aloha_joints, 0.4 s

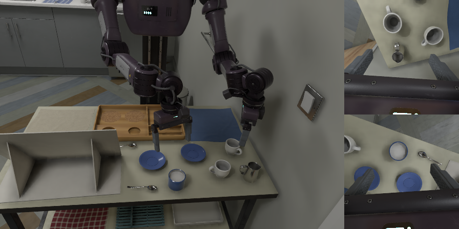R joints 43 -10 -22 56 -67 -81 67, 587 47 194, 19 9 -98, 42 -91 0, 110. L joints 26 14 -11 82 48 -113 28, 553 302 210, 0 0 -100, -94 35 0, 110. Torso joints 904. Base. Camera 1207 -46 758, -81 11 -58, 8 99 7
[0.462, 0.241, -0.190, 1.433, 0.836, -1.980, 0.492, 1.00, 0.748, -0.181, -0.392, 0.970, -1.171, -1.418, 1.170, 1.00, 0.904, 0.000, 0.000, 0.000]

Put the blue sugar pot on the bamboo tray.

[0.469, 0.249, -0.197, 1.442, 0.832, -1.995, 0.501, 1.00, 0.751, -0.193, -0.366, 0.976, -1.201, -1.443, 1.185, 1.00, 0.862, 0.000, 0.000, 0.000]
